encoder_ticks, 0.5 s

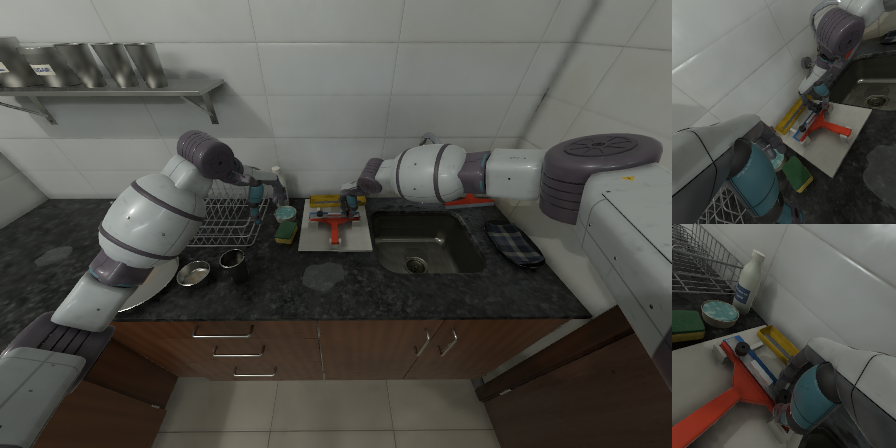R joints 109 27 -113 77 68 -37 44, 886 -56 73, 0 0 -100, 93 37 0, 20, tips 21 39 153, 33 79 154, 9 80 154. L joints 60 38 -27 110 49 -88 14, 727 206 214, 0 0 -100, -91 41 0, 86, tips 21 -5 153, 30 -111 155, 6 -112 154. Torso joints 508. Base. Head 0 42. Camera 180 0 645, 74 0 -67, 0 -100 0
3285,2358,765,2922,2821,1629,2552,20,21,39,153,33,79,154,9,80,154,2730,2484,1745,3301,2604,1045,2205,86,21,-5,153,30,-111,155,6,-112,154,508,0,0,2048,2047,2527

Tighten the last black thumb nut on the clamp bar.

3276,2306,782,2932,2657,1376,3017,4,22,49,150,33,74,153,9,75,152,2731,2484,1745,3301,2605,1045,2205,86,21,-5,153,30,-111,155,6,-112,155,508,0,0,2048,2046,2527
